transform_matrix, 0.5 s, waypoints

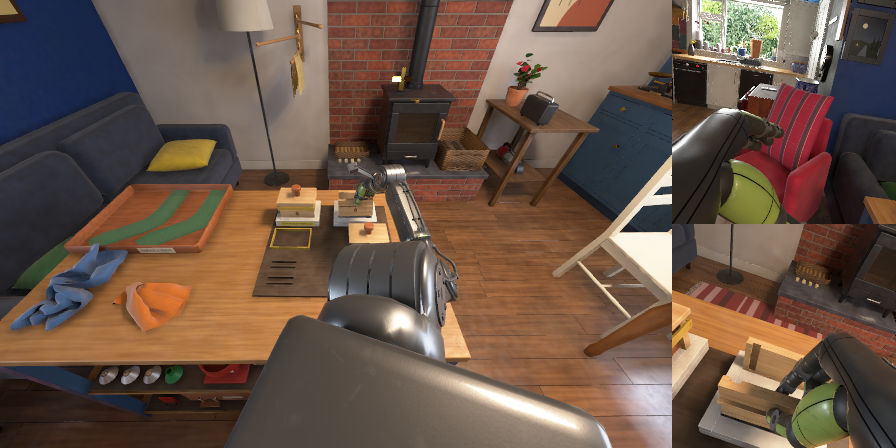R 197 -747 115, 36 6 -93, 24 -97 3, 2, tips 15 34 124, 16 56 125, 7 46 63, -11 43 56, -22 42 51. L 488 221 338, 71 -42 -56, -67 -64 -38, 96, tips 15 12 123, 21 -106 124, 4 -106 125, -13 -107 122, -28 -104 102. Base. Head -71 43. Camera 47 -81 642, 23 -69 -69, -95 -32 0
right matrix: 0.898 0.245 0.364 0.197 0.240 -0.969 0.059 -0.747 0.368 0.035 -0.929 0.115; gripper: 0.002; thumb: 0.015 0.034 0.124; index: 0.016 0.056 0.125; middle: 0.007 0.046 0.063; ring: -0.011 0.043 0.056; little: -0.022 0.042 0.051
left matrix: 0.200 -0.672 0.713 0.488 -0.644 -0.638 -0.422 0.221 0.738 -0.375 -0.560 0.338; gripper: 0.096; thumb: 0.015 0.012 0.123; index: 0.021 -0.106 0.124; middle: 0.004 -0.106 0.125; ring: -0.013 -0.107 0.122; little: -0.028 -0.104 0.102
base: 0.000 0.000 0.000
head: -1.245 0.753

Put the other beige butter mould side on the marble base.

right matrix: 0.899 0.245 0.364 0.200 0.240 -0.969 0.058 -0.746 0.367 0.035 -0.930 0.105; gripper: 0.000; thumb: 0.018 0.046 0.121; index: 0.018 0.045 0.121; middle: 0.007 0.045 0.063; ring: -0.010 0.042 0.056; little: -0.022 0.041 0.051
left matrix: 0.199 -0.672 0.713 0.488 -0.643 -0.639 -0.422 0.220 0.739 -0.375 -0.560 0.338
